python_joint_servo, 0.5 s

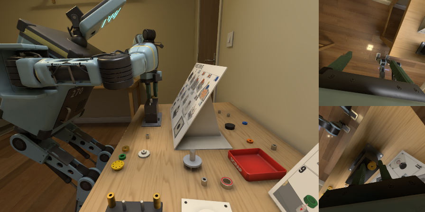R joints 121 13 -79 95 -91 101 -60, 485 -4 113, 0 0 -100, 62 78 0, 36. L joints 137 66 -73 108 105 -115 47, 448 363 248, 0 0 -100, 0 -100 0, 110. Torso joints 299. Base. Camera 570 -757 297, -6 95 -30, 100 5 -5
right.servo_j([2.120, 0.224, -1.377, 1.656, -1.595, 1.762, -1.043])
right.gripper.move(0.036)
left.servo_j([2.391, 1.148, -1.281, 1.891, 1.838, -2.007, 0.817])
left.gripper.move(0.110)
torso.move(0.299)
base.move(0.000, 0.000, 0.000)

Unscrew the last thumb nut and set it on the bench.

right.servo_j([2.113, 0.224, -1.368, 1.655, -1.599, 1.768, -0.431])
base.move(0.000, 0.000, -0.001)
